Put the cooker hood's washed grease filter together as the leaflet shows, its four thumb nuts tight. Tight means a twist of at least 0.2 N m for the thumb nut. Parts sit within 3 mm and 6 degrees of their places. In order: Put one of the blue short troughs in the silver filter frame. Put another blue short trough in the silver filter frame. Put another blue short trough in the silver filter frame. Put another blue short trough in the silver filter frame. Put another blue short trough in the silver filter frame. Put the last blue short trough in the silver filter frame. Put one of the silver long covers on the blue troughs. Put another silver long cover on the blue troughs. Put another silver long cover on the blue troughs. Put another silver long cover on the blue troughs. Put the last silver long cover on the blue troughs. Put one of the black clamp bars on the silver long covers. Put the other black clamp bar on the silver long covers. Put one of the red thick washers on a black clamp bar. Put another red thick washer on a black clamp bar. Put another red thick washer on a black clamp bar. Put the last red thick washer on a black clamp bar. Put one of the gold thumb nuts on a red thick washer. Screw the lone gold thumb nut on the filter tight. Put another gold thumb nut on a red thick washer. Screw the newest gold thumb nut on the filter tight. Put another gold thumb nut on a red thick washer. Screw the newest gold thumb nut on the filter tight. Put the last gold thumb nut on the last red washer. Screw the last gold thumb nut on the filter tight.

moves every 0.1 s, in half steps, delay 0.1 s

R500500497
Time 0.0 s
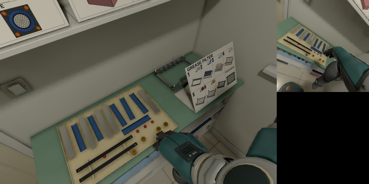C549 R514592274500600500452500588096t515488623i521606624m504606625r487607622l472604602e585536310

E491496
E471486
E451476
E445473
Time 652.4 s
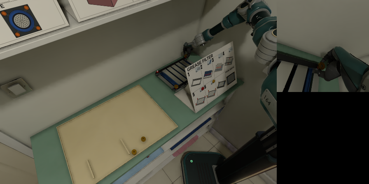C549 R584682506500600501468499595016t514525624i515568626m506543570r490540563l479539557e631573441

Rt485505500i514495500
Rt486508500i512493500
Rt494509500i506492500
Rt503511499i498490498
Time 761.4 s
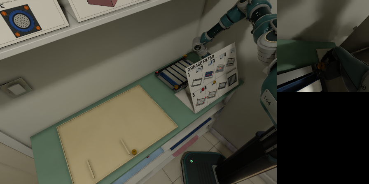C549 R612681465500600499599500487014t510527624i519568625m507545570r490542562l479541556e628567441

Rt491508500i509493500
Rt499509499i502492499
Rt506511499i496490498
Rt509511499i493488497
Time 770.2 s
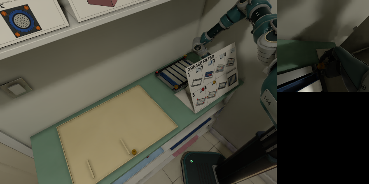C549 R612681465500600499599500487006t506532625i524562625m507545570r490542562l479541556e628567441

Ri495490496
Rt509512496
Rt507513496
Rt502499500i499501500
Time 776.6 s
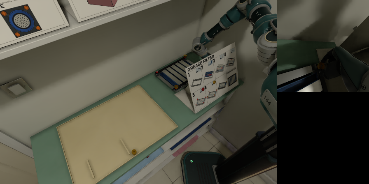C549 R612681465500600499599500487012t513529625i515567626m507545570r490542562l479541556e627567441

Rt495499499i505500499
Rt489502500i510497500
Rt486505500i513494500
Rt490507500i510492500
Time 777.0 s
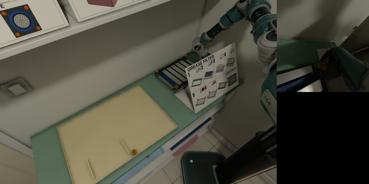C549 R612681465500600499599500487012t506528624i523567625m507545570r490542562l479541556e627567441

Rt497508500i503492499
Rt505510499i497490498
Rt509512499i494489497
Rt510508500i494491498
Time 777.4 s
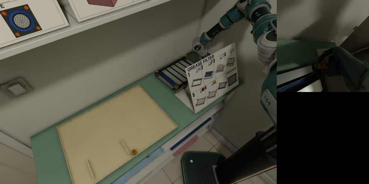C549 R612681465500600499599500487001t501535624i529559625m507545570r490542562l479541556e627567441

Rt510508499
Rt511508499i495492497
Rt511508498i495491496
Rt512508498i494491496
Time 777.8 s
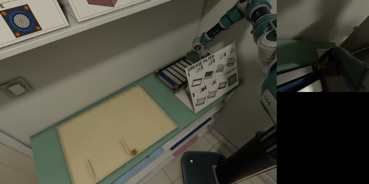C549 R612681465500600499599500487004t503534625i526561626m507545570r490542562l479541556e627567441

Rt512509497i494491496
Rt512510497i494490496
Rt511512496i495489496
Rt510513496
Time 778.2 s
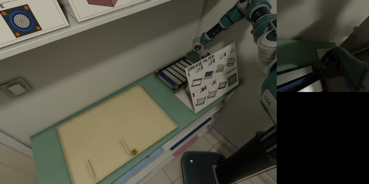C549 R612681465500600499599500487009t509530625i519565625m507545570r490542562l479541556e627567441

Rt504501499i498499499
Rt502498499i500501499
Rt500497499i500502499
Rt497498500i503501500
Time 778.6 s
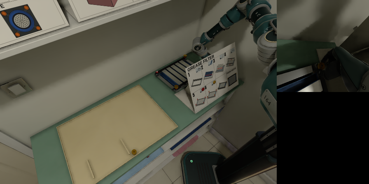C549 R612681465500600499599500487013t515528624i516567625m507545570r490542562l479541556e627567441

Rt491501500i508499500
Rt487505500i513495500
Rt487508500i512493500
Rt494508500i506492500
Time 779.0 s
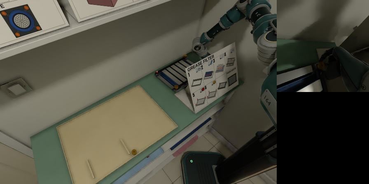C549 R612681465499600499599500487011t504529624i526565625m507545570r490542562l479541556e627567441

Rt502510500i499491499
Rt508511499i494489497
Rt510511498i494489496
Rt511508499i495492497
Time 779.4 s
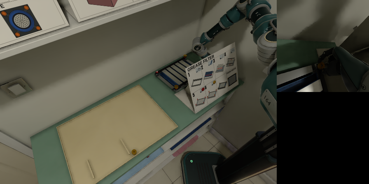C549 R611681465499600499599500487001t501535625i528559625m507545570r490542562l479541556e627567441

R502500496i495492497
Rt511508499i494492497
Rt511509498i494492497
Rt512510497i494491496
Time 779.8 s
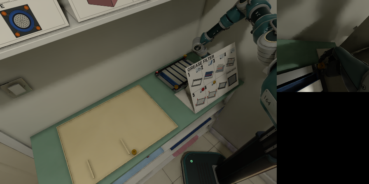C549 R612681465500600499599500487005t504532625i525561625m507545570r490542562l479541556e627567441

Rt511511496i494491496
Rt511512496i495490496
Ri496489496
Rt507513496
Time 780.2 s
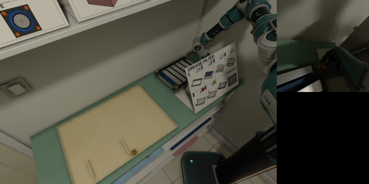C549 R612681465500600499599500487010t513530625i518565625m507545570r490542562l479541556e627567441

Rt501499499i498501499
Rt500497499i500503499
Rt498497500i502503500
Rt493499500i506501500
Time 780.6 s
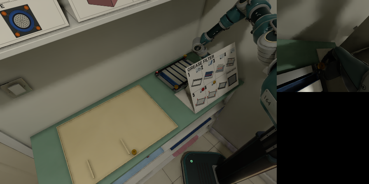C549 R612681465500600499599500487013t515528624i515567624m507545570r490542562l479541556e627567441

Rt488503500i511497500
Rt486507500i512494500
Rt491508500i509492500
Rt499509499i502492499
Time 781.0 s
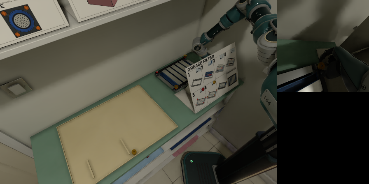C549 R612681465500600499599500487009t501531625i528564625m507545570r490542562l479541556e627567441

Rt506511499i496490498
Rt509511498i493489497
Rt511508500i495492498
hold
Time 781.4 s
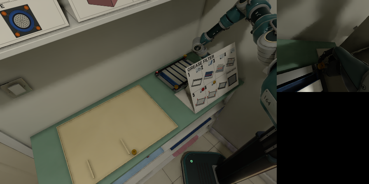C549 R612681465500600499599500487001t501536624i527559625m507545570r490542562l479541556e627567441

Rt511507499i496492497
Rt511508498i494492497
Rt511509497i493492496
Rt512510497i494491496
